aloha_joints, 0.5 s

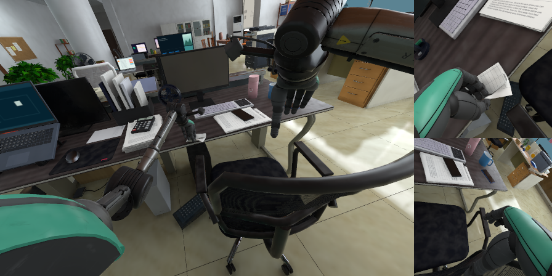R joints 110 12 -74 94 -119 100 -105, 529 70 1023, 0 0 -100, 100 0 0, 96, tips 15 -12 123, 21 106 124, 4 106 125, -13 107 122, -28 104 102. L joints 53 33 -2 66 24 -83 16, 630 464 769, -16 -13 -98, -87 -45 21, 6, tips 18 -46 122, 21 -67 125, 4 -66 125, -13 -67 122, -28 -68 109. Torso joints 166. Camera 179 48 1221, 65 47 -60, 50 -86 -12
[0.916, 0.581, -0.042, 1.159, 0.411, -1.451, 0.287, 0.06, 0.018, -0.046, 0.122, 0.021, -0.067, 0.125, 0.004, -0.066, 0.125, -0.013, -0.067, 0.122, -0.028, -0.068, 0.109, 1.916, 0.206, -1.285, 1.637, -2.083, 1.747, -1.833, 1.00, 0.015, -0.012, 0.123, 0.021, 0.106, 0.124, 0.004, 0.106, 0.125, -0.013, 0.107, 0.122, -0.028, 0.104, 0.102, 0.166]

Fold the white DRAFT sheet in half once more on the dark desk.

[0.917, 0.580, -0.042, 1.157, 0.410, -1.450, 0.286, 0.16, 0.017, -0.035, 0.123, 0.021, -0.066, 0.125, 0.004, -0.067, 0.125, -0.013, -0.067, 0.122, -0.028, -0.068, 0.109, 1.916, 0.206, -1.286, 1.636, -2.083, 1.747, -1.833, 1.00, 0.015, -0.012, 0.123, 0.021, 0.106, 0.124, 0.004, 0.106, 0.125, -0.013, 0.107, 0.122, -0.028, 0.104, 0.102, 0.166]
